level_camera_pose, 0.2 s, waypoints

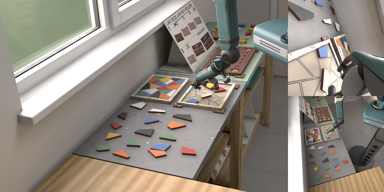R 212 821 1688, 12 92 38, -96 1 28, 26, tips 16 18 106, 16 76 108, 6 44 74. Base. Camera 866, -4 44 90, 100 8 0
R553705672512592538404501528026t500500500i500500500m500500500 B500500500

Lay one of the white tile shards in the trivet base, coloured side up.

R553706672509587549402500518027t499500500
